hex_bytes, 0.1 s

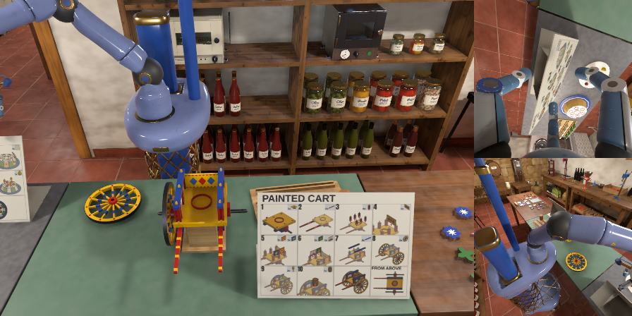R -820 597 1033, -2 100 -7, -22 -7 -97, 79, tips 0 -47 146, 42 24 147, -41 24 146. Base. Camera 937, -1 60 80, 100 2 0

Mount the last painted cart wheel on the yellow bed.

800800800800800800712800800800800800800800800800800870801
